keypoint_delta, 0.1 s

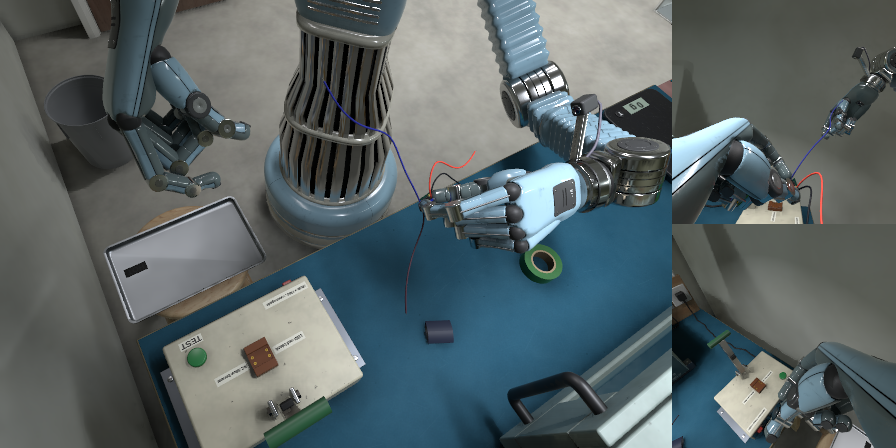R -86 334 258, 70 71 0, -47 46 -75, 16, tips 17 60 127, 16 114 127, 7 70 82, -9 63 72, -20 61 63. L 154 409 262, -76 59 29, 60 46 65, 0, tips 19 -73 127, 17 -105 127, 6 -63 80, -10 -64 58, -22 -63 51. Camera 1393, 7 87 48, 100 -8 0

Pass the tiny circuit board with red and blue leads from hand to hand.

R505511492518478485524478497t499505500i500497500m500499499r500500499l501500500 L492500483482472509481465501t498492497i502511498m501500495r500500501l501500500
